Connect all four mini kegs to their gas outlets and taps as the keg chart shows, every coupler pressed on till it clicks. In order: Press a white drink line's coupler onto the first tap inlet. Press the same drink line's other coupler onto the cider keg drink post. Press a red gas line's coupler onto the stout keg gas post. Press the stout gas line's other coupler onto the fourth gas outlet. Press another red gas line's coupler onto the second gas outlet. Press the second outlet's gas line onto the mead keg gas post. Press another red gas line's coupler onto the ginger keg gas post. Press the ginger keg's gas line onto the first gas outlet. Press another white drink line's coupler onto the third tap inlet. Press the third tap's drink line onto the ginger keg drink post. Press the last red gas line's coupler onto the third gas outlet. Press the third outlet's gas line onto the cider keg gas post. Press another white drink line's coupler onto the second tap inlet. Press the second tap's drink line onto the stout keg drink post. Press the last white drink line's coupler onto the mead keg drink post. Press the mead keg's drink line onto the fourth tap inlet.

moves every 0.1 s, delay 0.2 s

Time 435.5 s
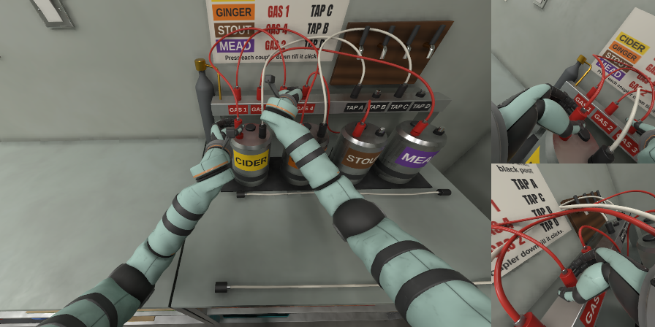C545 R528565397472525593596497529032t513517605i518561605m504561605e550583287 L491573361568512573573498432018t512475604i518445605m503445605e435610266 E500532

hold
hold
hold
R499499494
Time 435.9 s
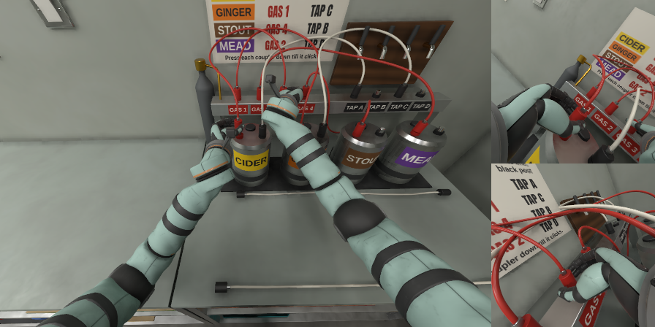C545 R528565397472525593596497529032t513517605i518561605m503561605e550583287 L491573361568512573573498432018t512475604i518445605m503445605e435610266 E500532

R500497489 L499499498
R499495485
R496493483500500500500 L499501499
R489492482
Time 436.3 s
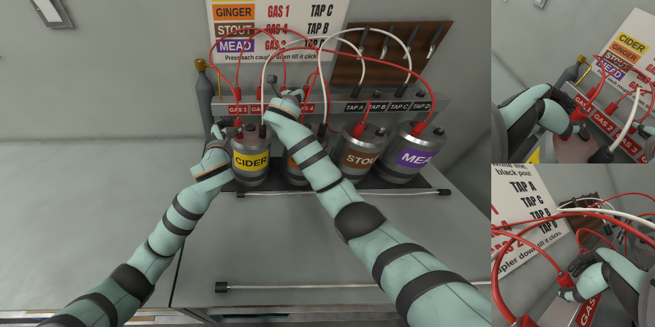C545 R529564393472525593596497530032t513517605i518561605m503561605e551585286 L492573361568512573573498432018t512475604i518445605m503445605e435610266 E500532

R482492480
R481491479500500500500
R483492478e500500500 L499500499
R487493477
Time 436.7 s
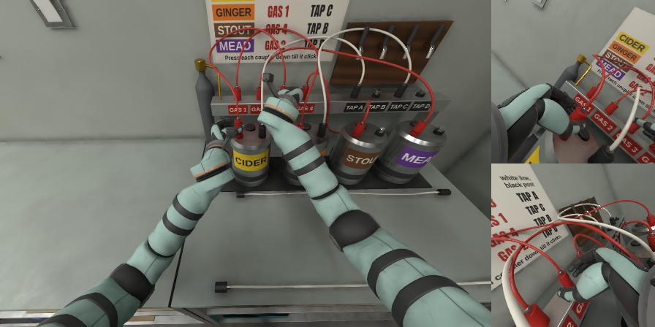C545 R523560386472525593596498529032t513517605i518561605m503561605e547589284 L492573362568512573573498432018t512475604i518445605m503445605e435610266 E500532

R492493475
R496495473 L499501499
R497497472 L499501498501500500500
R496498473e508509494
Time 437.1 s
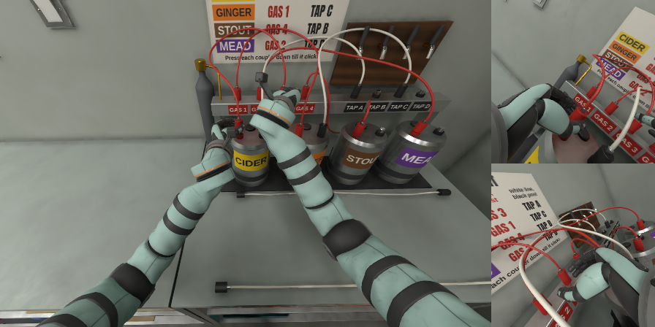C545 R521557375472525593596498529032t513517605i518561605m503561605e545593280 L492574362568512573573498432018t512475604i518445605m503445605e435610266 E500532

R495499473 L499501498
R496499472 L499501499
R497499471 L499501499
R498498472e509510493 L499500499
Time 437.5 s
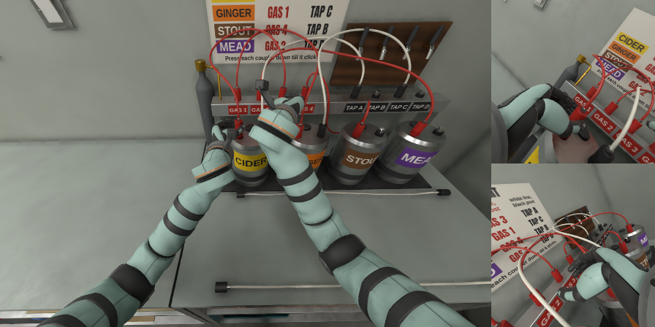C545 R520557363472525593596498529032t513517605i518561605m503561605e543599276 L492574362568511573573499432018t512475604i518445605m503445605e435610266 E500532

R500498473 L499500499
R502500475500499500500
R503501478499498500500
R508502480499497500500
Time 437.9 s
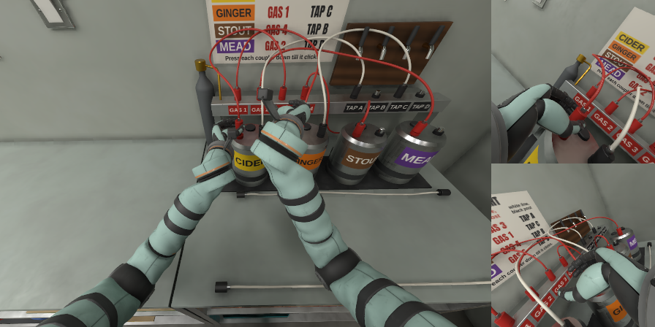C545 R521556352471525592595498530032t513517605i518561605m503561605e542604271 L492574362568511573573499432018t512475604i518445605m503445605e435610266 E500532

R512503482499496500500e524510494 L499501499
R517504484499496500500
R519506486499496500500 L499500499
R519506487499496500500e530509492 L499500499
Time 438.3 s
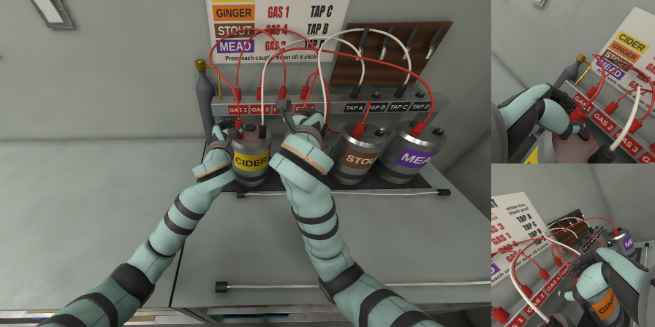C545 R527557344466527590593500536032t513517605i518561605m503561605e545609267 L492574363568511573573499432018t512475604i518445605m503445605e435610266 E500532

R516505489499496500500e535506495
R511503492499497500500e533502497
R507503494e529500498
L498501499
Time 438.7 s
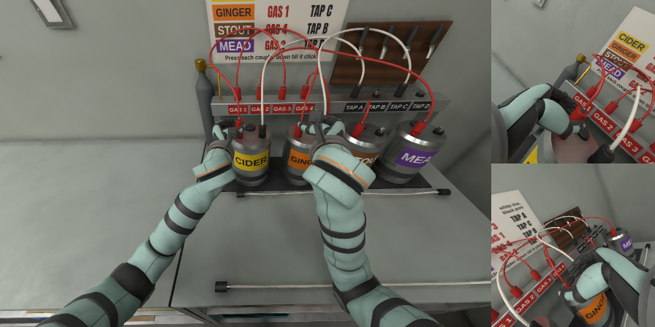C545 R535559340460528588591501541032t513517605i518561605m503561605e553612264 L492574363568511573573499432018t512475604i518445605m503445605e435610266 E500532

hold
R497500499
hold
hold
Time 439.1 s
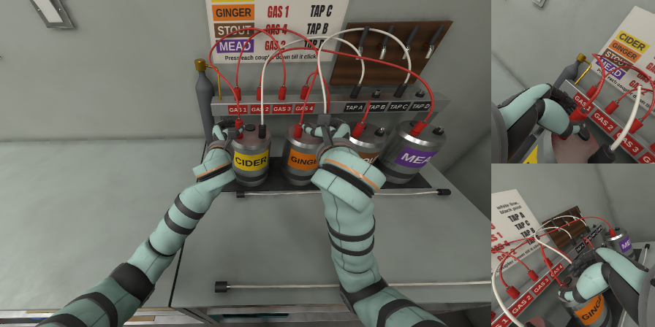C545 R536560339460528588591501541032t513517605i518561605m503561605e555612264 L492575363568511573573499432018t512475604i518445605m503445605e435610266 E500532

hold
hold
R496500498
R495500498
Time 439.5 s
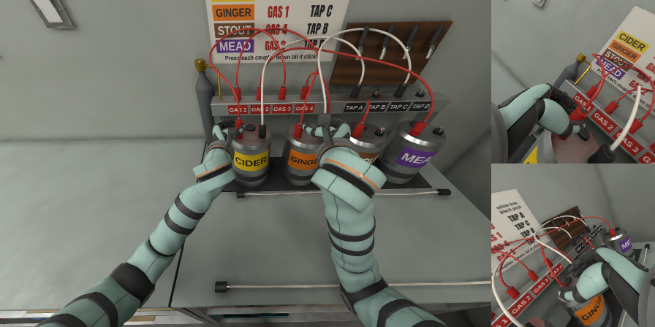C545 R537560339460528588591501541032t513517605i518561605m503561605e555612264 L492574363568511573573499432018t512475604i518445605m503445605e435610266 E500532

Lt499489497i500508498
hold
R497500499
hold
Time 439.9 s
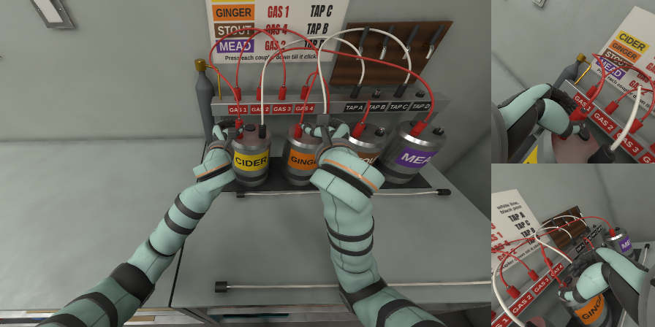C545 R536560339460528588591501541032t513517605i518561605m503561605e555612264 L492574363568511573573499432018t512476604i518445605m503445605e435610266 E500532

hold
L499501498
L498503497
L498504497
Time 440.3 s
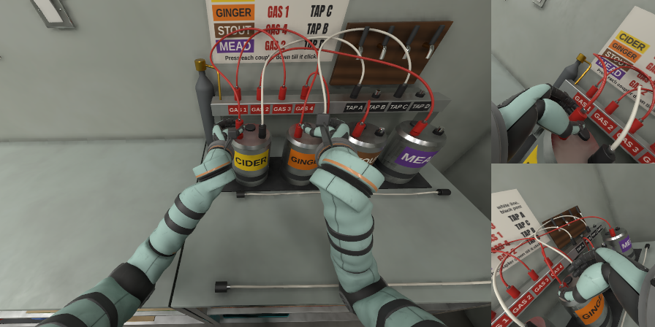C545 R536560339460528588591501541032t513517605i518561605m503561605e555612264 L492575363568511573573499432018t511476604i518445605m503445605e435610266 E500532

L499504498
L499504499t502489497
L499503498
L499504498
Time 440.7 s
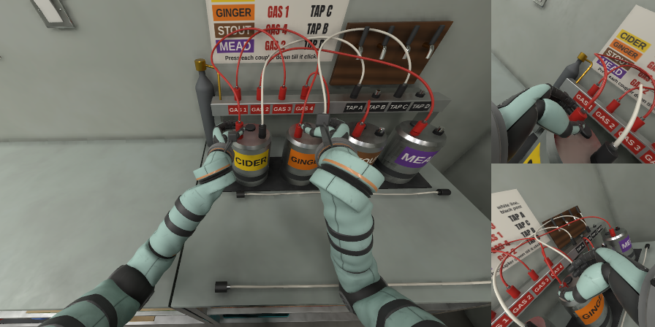C545 R536560339460528588591501541032t513517605i518561605m503561605e555612264 L492576363568511573573499432018t512476604i518446605m503445604e435610265 E500532

L499505498
L498505498
R500500498500500500500 L498499498
hold
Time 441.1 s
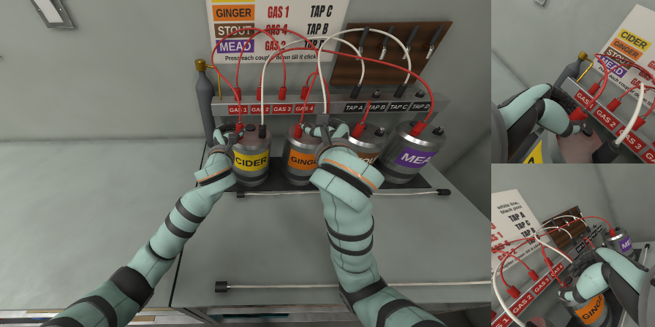C545 R536560339460528588591501541032t513517605i518561605m503561605e555612264 L492578363568511573573499432018t513475604i518445605m503445605e435611265 E500532

hold
L499499498
hold
hold
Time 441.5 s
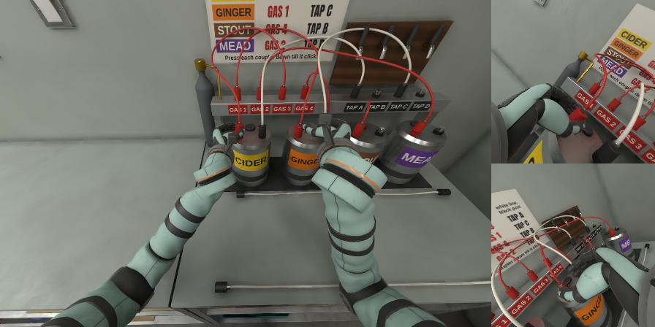C545 R537560339460528588591501541032t513517605i518561605m503561605e555612263 L492577362568511573573499432018t512475604i518445605m503445605e435611265 E500532

hold
Lt502482494i499512496m501506498
L499500498t504471487i499519492m501510496
L499501498t505470486i499520491m501511495
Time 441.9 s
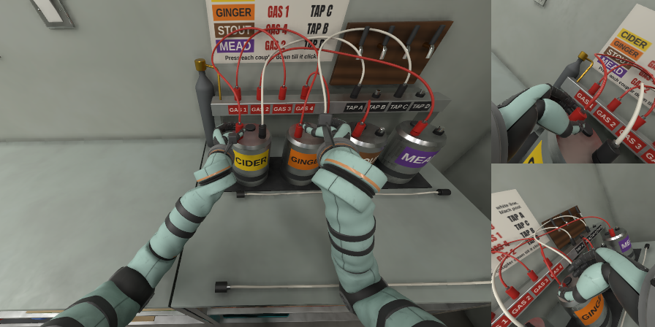C545 R537559339460528588591501541032t513517605i518561605m503561605e555612263 L492577362568511573573499432017t511475604i518446605m503445605e435611265 E500532

L499503497t505469485i499521491m500512495
L498504497t505469486
L498504497
L498505497500500500500
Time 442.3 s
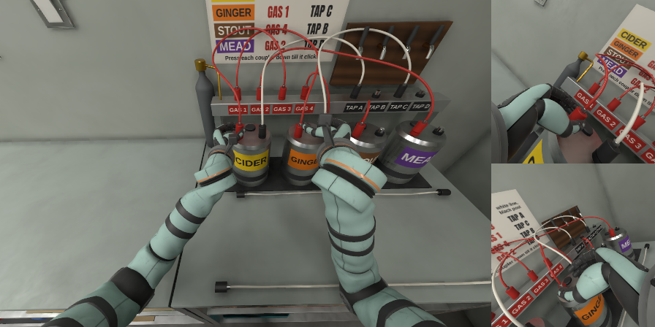C545 R537560339460528588591501541032t513517605i518561605m503561605e555612264 L492578362568511573573499432016t512474604i519446605m503445605e435611264 E500532

L499506498
L499506498
L498506498
L498507498
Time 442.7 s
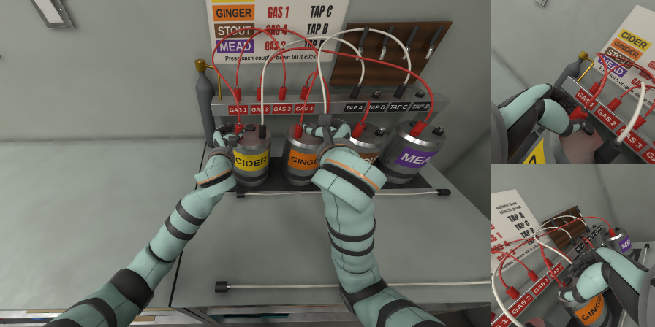C545 R537560339460528588591501541032t513517605i518561605m503561605e555612264 L492579362568510573573499432016t514474604i519445605m503445605e435612264 E500532

L499508498
L499508498
L498508497
L498509498
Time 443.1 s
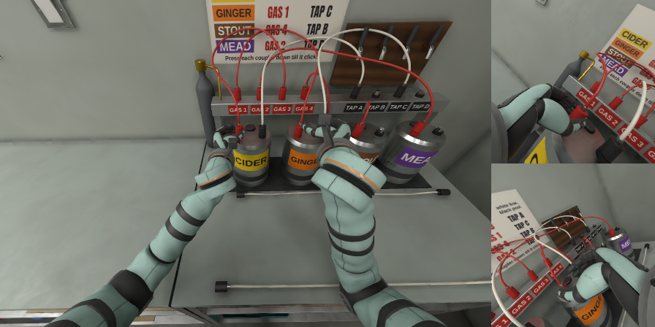C545 R537560339460528588591501541032t513517605i518561605m503561605e555612264 L492580362568510573573499432016t515474604i519445605m503445605e435612264 E500532

L498510499
L498511499
R500500499500500500500 L498500499499500500500t501470484m501512495
hold
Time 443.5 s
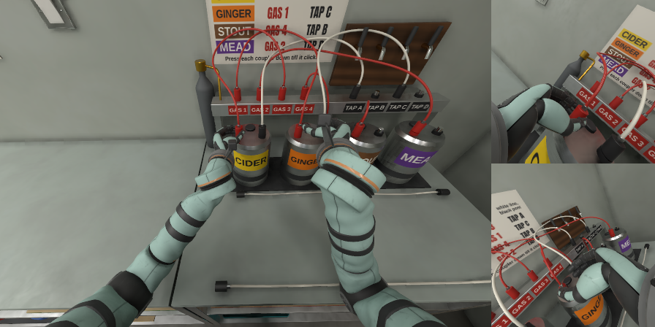C545 R537560340460528588591501541032t513517605i518561605m503561605e555612264 L492580363568509573573500432016t517473604i520445605m503445605e434613264 E500532

R498500499
hold
L498502498
hold
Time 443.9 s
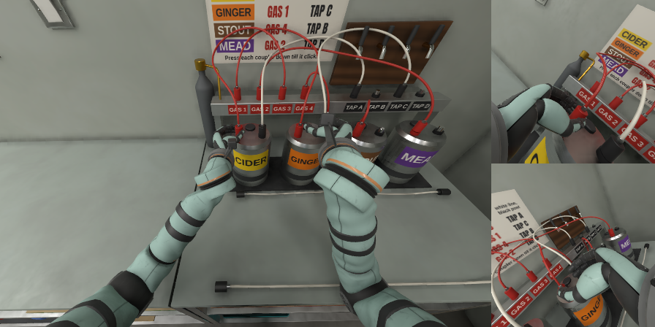C545 R537559339460527588591502541032t513517605i518561605m503561605e555612263 L492580362568510573573499432016t515474604i519445605m504445605e435612263 E500532

L498502498499500500500
L498501499
hold
L498500499t504469485
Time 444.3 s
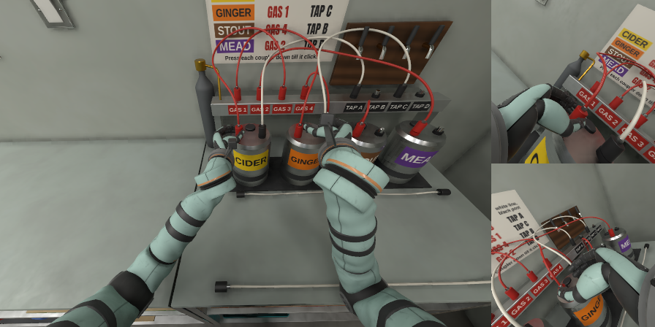C545 R537559339460527588591502541032t513517605i518561605m503561605e555612263 L492580362568510573573499432016t515474604i519445605m504445605e435612263 E500532

hold
hold
L499499498
L499498498
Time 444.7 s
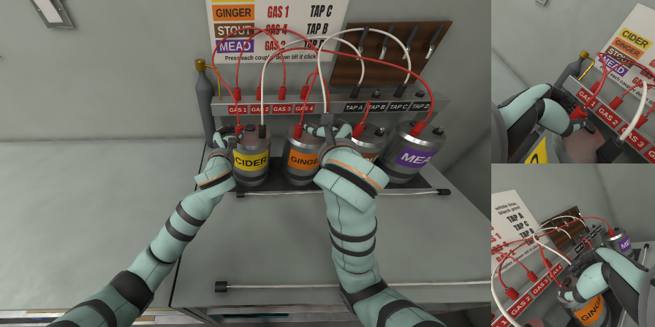C545 R537559339460527588591502541032t513517605i518561605m503561605e555612263 L492579362567511573574499432016t515474604i519445605m504445605e435612263 E500532

L499497498
L499497498
R497500498 L499497498
hold
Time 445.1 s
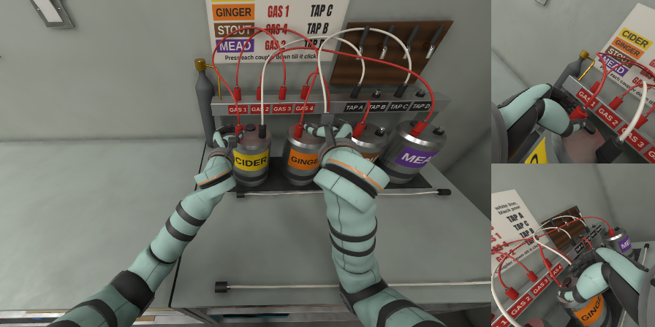C545 R537559339460527588591502541032t513517605i518561605m503561605e555612263 L492579362567511573574499432016t514474604i519445605m504445605e435612263 E500532

Lt507468484
hold
Lt506475490i498516495m500508497
L498499498t502491498i499506499m500503499
